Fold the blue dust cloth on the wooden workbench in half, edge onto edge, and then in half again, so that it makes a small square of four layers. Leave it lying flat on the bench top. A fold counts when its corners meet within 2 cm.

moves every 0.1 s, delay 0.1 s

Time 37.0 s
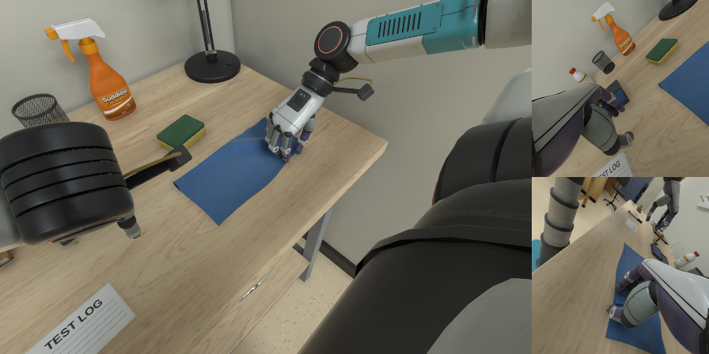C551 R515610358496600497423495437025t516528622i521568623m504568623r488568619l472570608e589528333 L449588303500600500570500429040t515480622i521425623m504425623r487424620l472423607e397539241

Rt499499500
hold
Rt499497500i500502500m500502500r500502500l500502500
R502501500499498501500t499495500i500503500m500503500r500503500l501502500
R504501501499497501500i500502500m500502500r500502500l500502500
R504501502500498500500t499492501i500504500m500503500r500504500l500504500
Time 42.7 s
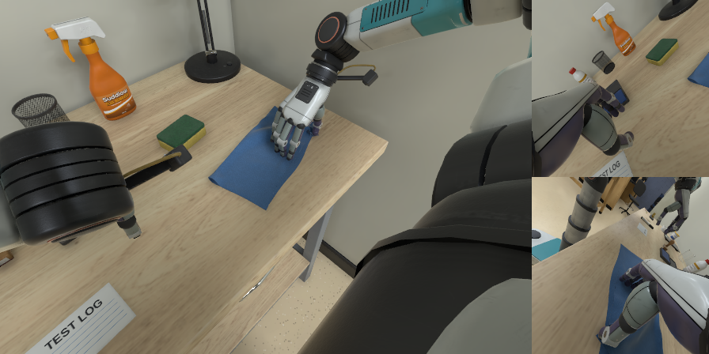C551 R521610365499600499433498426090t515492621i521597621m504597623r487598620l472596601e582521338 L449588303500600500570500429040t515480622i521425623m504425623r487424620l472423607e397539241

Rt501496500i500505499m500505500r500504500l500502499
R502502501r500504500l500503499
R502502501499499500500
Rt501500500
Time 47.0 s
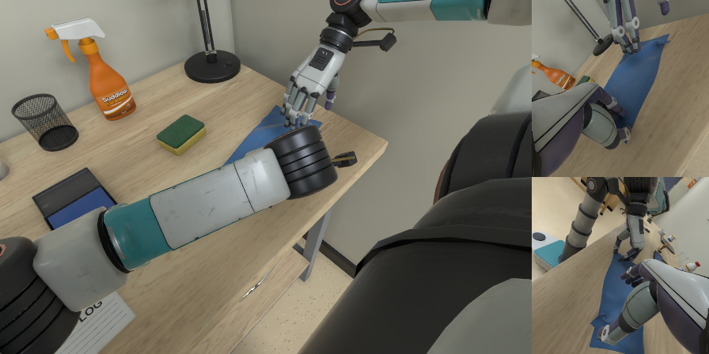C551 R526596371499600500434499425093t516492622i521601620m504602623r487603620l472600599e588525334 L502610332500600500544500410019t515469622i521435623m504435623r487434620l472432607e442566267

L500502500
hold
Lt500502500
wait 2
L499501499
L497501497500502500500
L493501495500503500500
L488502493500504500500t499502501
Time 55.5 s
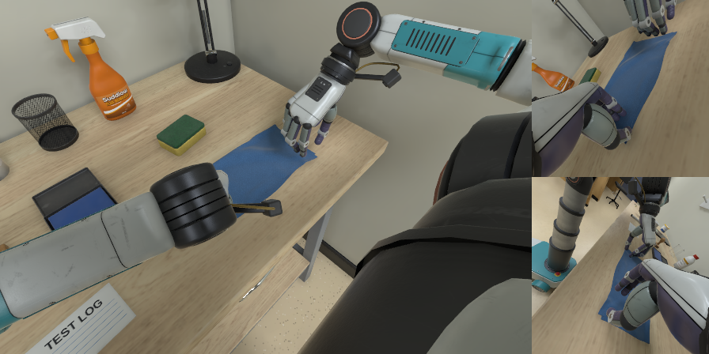C551 R523601355499600499418499443030t516524622i521569623m504569623r487568619l472569608e601550317 L481610318500600500519499402020t515470622i521435623m504435622r487434620l472432607e414565250

R500499504499519501500t499504500r500498500e507509486
R501500504500519500500t499500500i500499500m500499500
R501499503500519500500t500506498i500496499m500498499
R500499503500520500500t500502500i500499500m500499500
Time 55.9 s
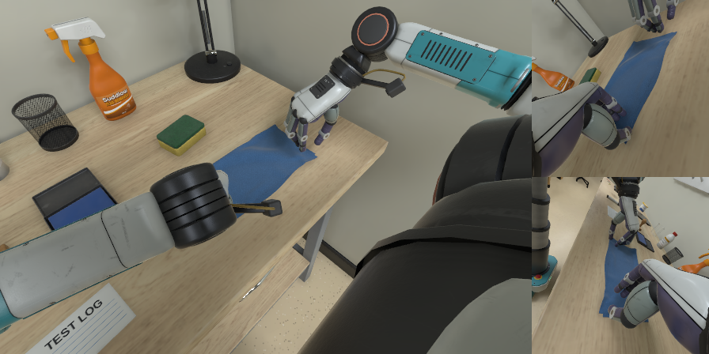C551 R523601357498600499405498469023t515527622i521565623m504566623r488565619l472568607e604555311 L481610318500600500519500402020t515470622i521435623m504435622r487434620l472432607e414565250

R500500503500519500500t500502500i500499500
R501500503500519501500t500505499i500498500m500499500 Lt499501500
R501499503501519501500t500501500i500501500m500501500
R500499503501519500500m500501500
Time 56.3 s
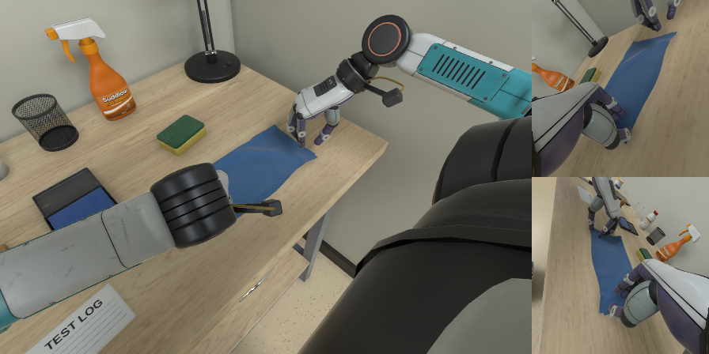C551 R523601358497600499400497499016t515532621i521563623m504564623r488565619l472568607e606559304 L481610318500600500519499402020t515470622i521435623m504435622r487434620l472432607e414565250

R500499504500519500500t500498501e505502489 L500501500
R500499504500519501500e505502489
R501500503500519500500
R500499503500519500500 Lt500501500
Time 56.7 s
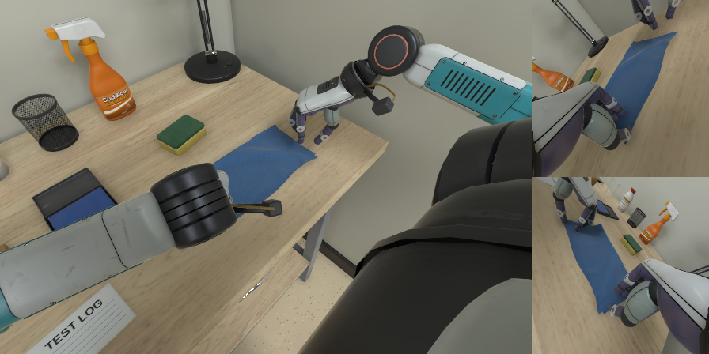C551 R524601360497600500404497528020t515530622i521565623m504565623r488565619l472568607e608560299 L481610318500600499519499402020t515470622i521435623m504435622r487434620l472432607e414565250

R500499503500520500500
R501500503501518500500
R500500501501511501500
L500502500
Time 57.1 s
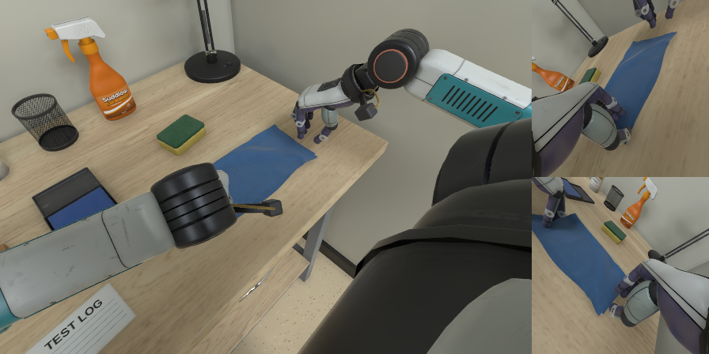C551 R524601361497600502415496553020t515530622i521565623m504565623r488565619l472568607e608562296 L481610318500600500519500402020t515470622i521435623m504435622r487434620l472432607e414565250

hold
L500501500
R500499501500499499500t500499500i500501500m500501500r500501500l501501500 L500500500500499500500t500503501i500498500m500498501r500498500l500498500
R497494502500494499500t500495500i500505500m500504500r500505500l501502500 L499494499500497500500t501507501i500493500m500494501r500494500l500496500
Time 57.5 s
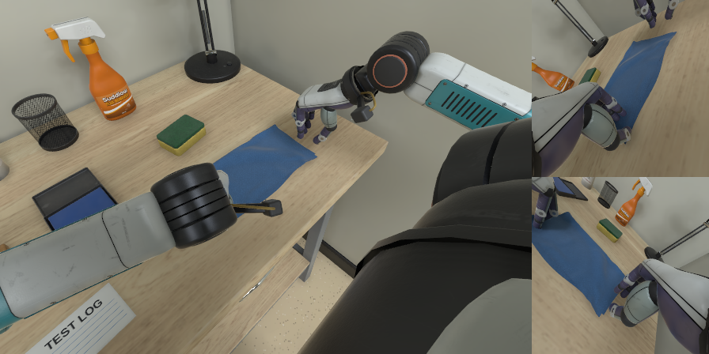C551 R524600361497600502416496554020t515530622i521565623m504566623r488565619l472568607e608562296 L481610318500600499519499402021t515471622i521435623m504435623r487434620l472432607e414565250

R493490502500489500500t500492500i500509500m500508500r500508500l500508500 L498487499500495500500t501512501i500491500m500491500r500491500l501494500
R489488500500485500500t500490500i500510500m500510500r500510500l500510500 L496482498501494500500t500509500i500492500m500492500r500492500l501495500
R486488498500482499500t500489500i500510500m500511500r500511500l500511499 L495481496500493500500t500504500
R485490495500481499500t500489500i500510500m500511500r500511500l500510498 L492481495500492500500l500498500
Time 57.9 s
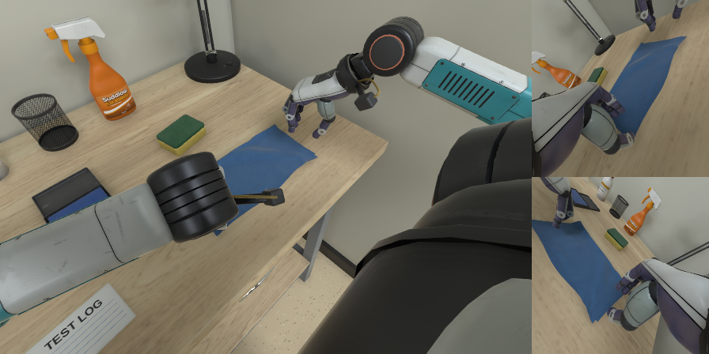C551 R519596362497600502406497534042t515519622i521576623m504577623r487577619l473578607e606558304 L479603317500600500528500404041t515481622i521425623m504425623r487425620l473425607e414563251

R484492493500482500500t500492500i500508500l500507498 L490483494500492500500t500499500l499497500
R484493492500482500500 L487485492500491501500
R484495491500481499500 L486487491500491501500e494493498
R484496491500481499500 L486488491500492500500
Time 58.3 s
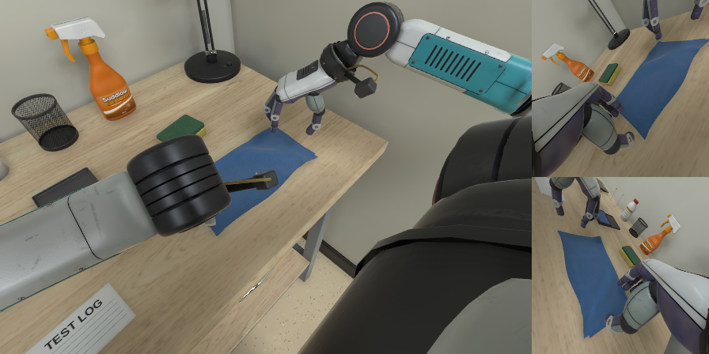C551 R512593358498600501400498506057t515512622i521584623m504584623r487584619l472585605e603552313 L474597314500600500541500409040t515480622i521425623m504425623r487424620l472423607e412561250

R484497491500481500500 L485489491500492500500
R484498490500481500500 L483491491500492500500
R484500491500482500500e488475523 L483492491499492500500e489490495
R483500491500482500500 L483493490499492500500e487482497
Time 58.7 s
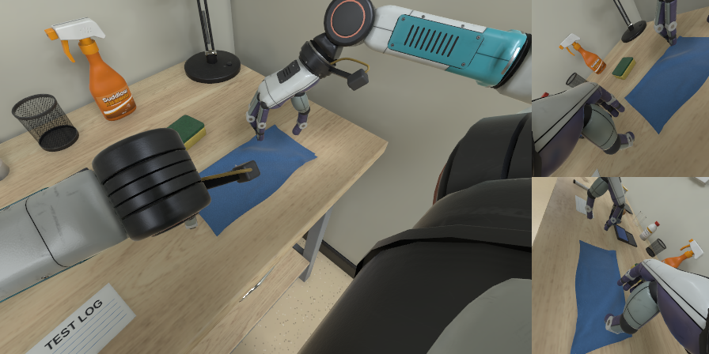C551 R505592354499600501403499477057t515512622i521584623m504584623r487584619l472585605e598543322 L466592310500600500552500414040t515480622i521425623m504425623r487424620l472422607e408559247

R483501490500481499500 L483494489500492500500e487479496
R483501491500481499500 L483495489500492500500e488480495
R484502491500482500500 L483495490500492500500e488480494
R484503492500482500500 L482496490500492500500e489479494
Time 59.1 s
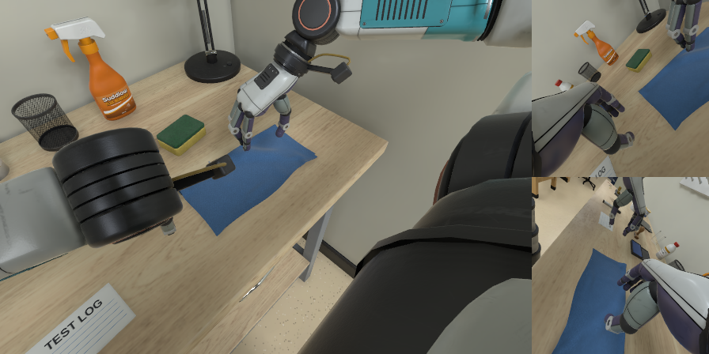C551 R497593350500600501413500450057t515512622i521584623m504584623r487584619l472585605e588525334 L459590305500600500562500422040t515480622i521425623m504425623r487424620l472422607e402550245

R484503492500482500500 L483496490499492500500e489480494
R487503493500484500500 L486497491499493500500e492484495
R491502496500488500500 L491497494500495500500e496489497
R496501498500494500500 L496498497e499494499
